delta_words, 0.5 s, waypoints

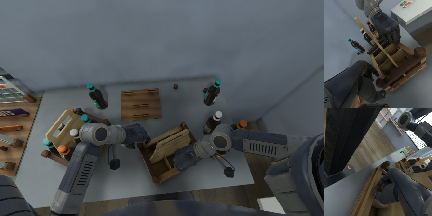R 86 687 123, -5 99 9, -89 -1 -45, 0, tips 15 37 125, 16 58 126, 6 44 74, -9 40 67, -21 39 59. L -94 662 202, 0 100 1, -92 1 -38, 27, tips 15 -18 124, 15 -76 125, 6 -44 74, -10 -40 66, -21 -39 59. Base. Head -6 60. Camera 774, 0 87 50, 100 0 0

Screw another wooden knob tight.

R right 3 down 10 away 1 tipaway 0 open 3t501498501i500502501m500500500l500500500 L left 1 away 1 ccw 19 open 1t500500500i500500500m500500499r500500500l500500499 B500500500 E500500
